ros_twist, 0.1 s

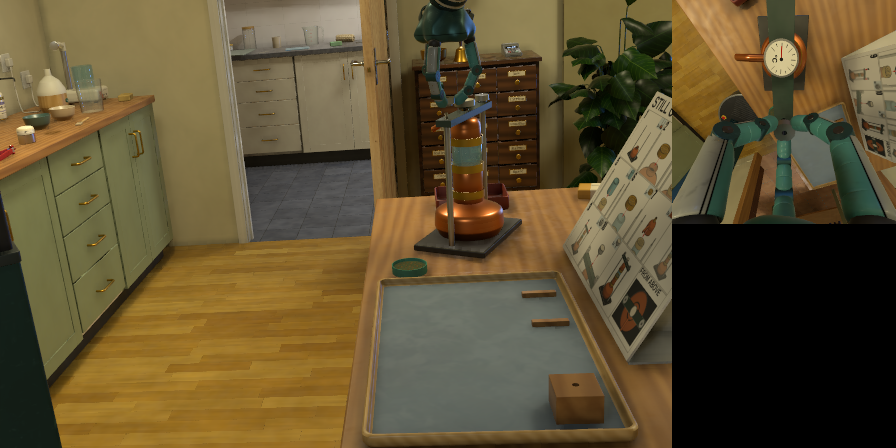R 640 -148 279, -1 0 -100, -5 -100 0, 20, tips 0 -17 152, 16 9 152, -17 10 152. Base. Camera -168 -1184 484, 46 83 -30, 86 -51 -9

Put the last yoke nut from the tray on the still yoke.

twist: {linear: {x: 0.001, y: 0.001, z: -0.005}, angular: {x: 0.00, y: 0.00, z: 0.00}}
gripper: {position: 0.005}
thumb: {thumb_x: 0.000, thumb_y: 0.000, thumb_z: 0.000}
index: {index_x: 0.000, index_y: 0.000, index_z: 0.000}
middle: {middle_x: 0.000, middle_y: 0.000, middle_z: 0.000}
cmd_vel: {linear: {x: 0.000, y: 0.000}, angular: {z: 0.00}}
